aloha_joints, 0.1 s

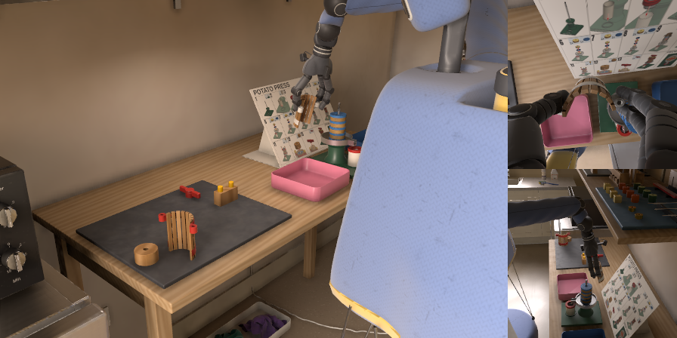R joints 143 52 -133 115 -70 17 -118, 726 -374 232, 25 3 -97, -7 -100 -5, 81, tips 0 -52 176, 15 50 178, -15 53 178. Torso joints 559. Base. Camera -376 844 645, 70 -61 -37, -66 -75 0
[2.501, 0.909, -2.319, 2.013, -1.214, 0.293, -2.055, 0.53, 0.000, -0.052, 0.176, 0.015, 0.050, 0.178, -0.015, 0.053, 0.178, 0.559, 0.000, 0.000, 0.000]

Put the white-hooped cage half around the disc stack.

[2.519, 0.951, -2.350, 1.977, -1.234, 0.287, -2.135, 0.44, 0.000, -0.046, 0.176, 0.015, 0.048, 0.178, -0.015, 0.047, 0.178, 0.561, 0.000, 0.000, 0.000]
